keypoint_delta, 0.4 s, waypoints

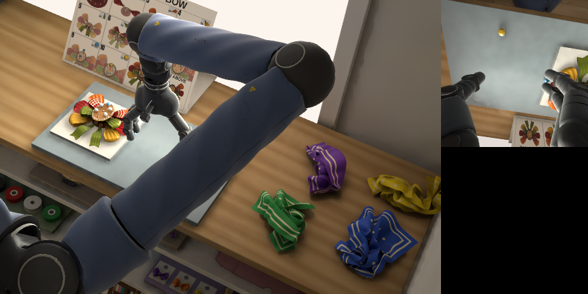R -51 1326 1255, 4 100 -2, -92 4 39, 119, tips 0 -72 177, 15 70 178, -15 70 178. Camera 1416, 6 73 68, 100 -8 0

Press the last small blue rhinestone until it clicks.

R439483541504501498496501501t500500500i500501500m500500500
